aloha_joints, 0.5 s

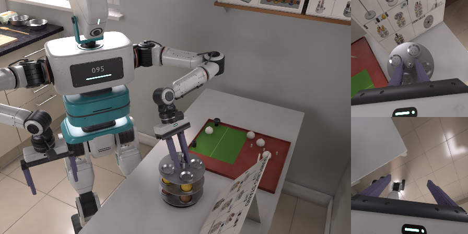R joints 112 55 -116 116 -82 78 -124, 409 -251 938, 0 0 -100, 1 -100 0, 128. L joints 94 44 -97 115 -114 83 87, 508 192 948, 41 10 -91, 23 -97 0, 36. Torso joints 368. Base. Camera 1292 -236 1758, -74 37 -56, 44 90 2
[1.647, 0.767, -1.692, 2.014, -1.991, 1.456, 1.521, 0.28, 1.953, 0.966, -2.019, 2.017, -1.428, 1.365, -2.163, 1.00, 0.368, 0.000, 0.000, 0.000]

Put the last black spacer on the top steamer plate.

[1.714, 0.914, -1.628, 2.211, -1.901, 1.502, 1.442, 0.28, 1.954, 0.966, -2.018, 2.017, -1.428, 1.366, -2.162, 1.00, 0.368, 0.000, 0.000, 0.000]
